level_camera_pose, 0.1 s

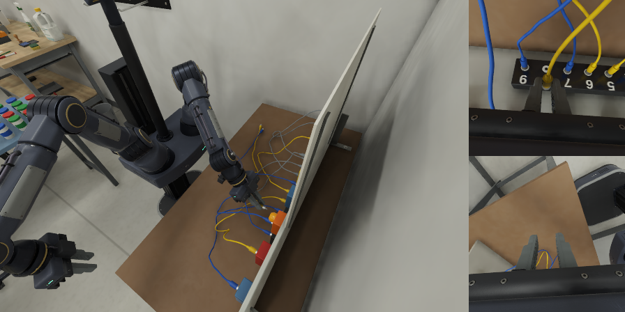R -421 580 151, 24 96 18, -59 0 81, 25. L 49 701 367, 54 77 -34, 53 0 85, 12. Base. Camera 1652, -5 76 65, 100 6 0
R395645288524596518441500581025 L512675342554577466553500585012 B500500500

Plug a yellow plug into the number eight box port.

L514683341554577466554500584000
